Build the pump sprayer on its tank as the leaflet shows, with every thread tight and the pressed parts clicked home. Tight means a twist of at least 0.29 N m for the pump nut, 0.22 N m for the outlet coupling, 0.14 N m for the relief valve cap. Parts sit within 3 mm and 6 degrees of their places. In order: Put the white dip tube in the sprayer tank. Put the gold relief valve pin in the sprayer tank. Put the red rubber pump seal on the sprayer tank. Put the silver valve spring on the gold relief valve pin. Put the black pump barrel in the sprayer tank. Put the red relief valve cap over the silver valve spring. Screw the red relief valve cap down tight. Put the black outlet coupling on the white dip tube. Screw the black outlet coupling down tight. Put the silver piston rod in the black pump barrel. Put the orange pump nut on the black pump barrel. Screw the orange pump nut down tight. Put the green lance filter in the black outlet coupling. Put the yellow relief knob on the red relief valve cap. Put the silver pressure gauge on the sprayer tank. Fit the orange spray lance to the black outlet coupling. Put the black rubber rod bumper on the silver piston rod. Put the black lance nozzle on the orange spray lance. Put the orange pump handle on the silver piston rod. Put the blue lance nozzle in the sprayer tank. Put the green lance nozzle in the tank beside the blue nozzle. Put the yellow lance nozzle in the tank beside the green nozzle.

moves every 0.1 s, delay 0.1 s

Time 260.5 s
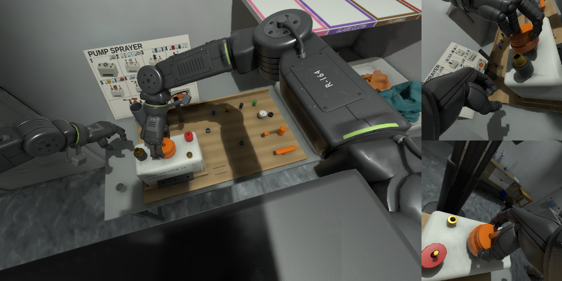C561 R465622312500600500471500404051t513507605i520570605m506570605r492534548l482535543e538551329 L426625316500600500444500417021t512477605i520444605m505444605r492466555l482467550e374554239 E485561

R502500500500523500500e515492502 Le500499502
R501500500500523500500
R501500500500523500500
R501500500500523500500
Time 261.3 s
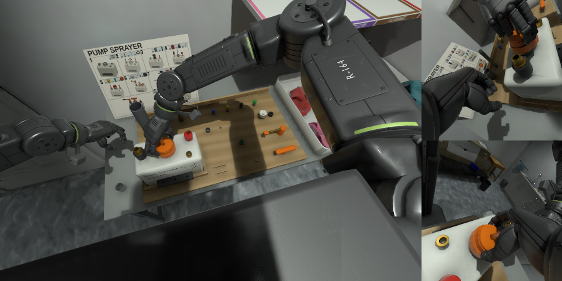C561 R465622312501600500425500434050t507507604i521569605m507572605r491535547l482535543e546543330 L425625316500600500444500417021t512477605i520444605m505444605r492466555l482467550e374553239 E485561

R500501501500518500500
R500501501500513500500t514517499i497494500m498489498
hold
R502500499
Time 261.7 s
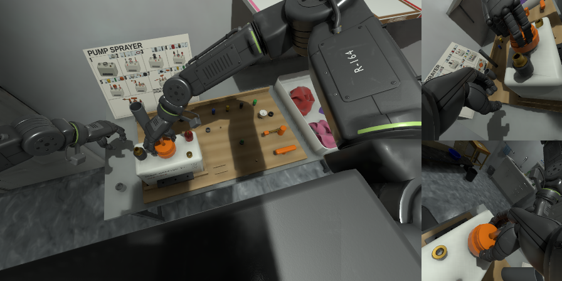C561 R465621313501600500414500450050t510507604i521571606m505570605r491536547l482535543e546537329 L426624316500600500444500417021t512477605i520444605m505444605r492466555l482467550e375554238 E485561

Ri498491499m499492498
hold
hold
R502500499500506500500
R502499499500511500500
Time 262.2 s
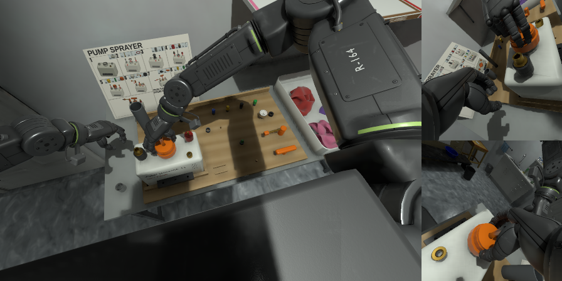C561 R465621313501600500413501450050t510507604i521570605m505570605r491536547l482535543e546536329 L426624316500600500444500417021t512477605i520444605m505444605r492466555l482467550e374554238 E485561

R502499499500512500500
R502499499500510500500
hold
hold
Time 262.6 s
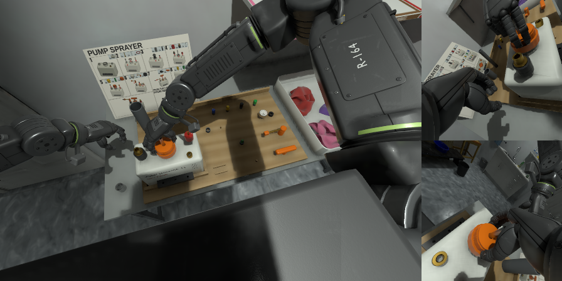C561 R465621313501600500408501460050t507508604i522570605m505571605r491536547l482535543e544532328 L426624316500600500444500417021t512477605i520444605m505444605r492466555l482467550e375554238 E485561

Rt515517499i496491500m499491499
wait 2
Rt508508500i498495499m500495499
Rt500500499i501500500m501500500
Rt500499500i501501500m500501500
Rt501498500i501501500m500501500
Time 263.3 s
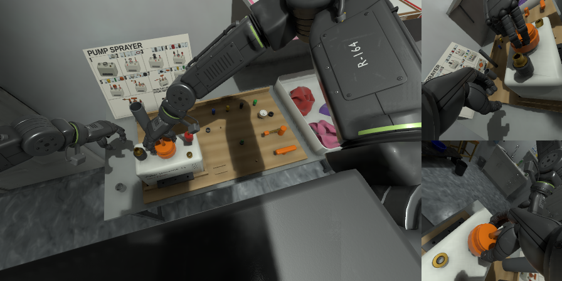C561 R465621312501600500408501461052t506507604i521572605m505572605r491536547l482535543e544531328 L426624316500600500444500417021t512477605i520444605m505444605r492466555l482467550e375554238 E485561

Rt501498501i500502500m499502500
Rt501497500i500503500m500502500
Rt502494500i499508500m500507500r500498502l500500502
Rt504495500i499506500r500497503l500499503
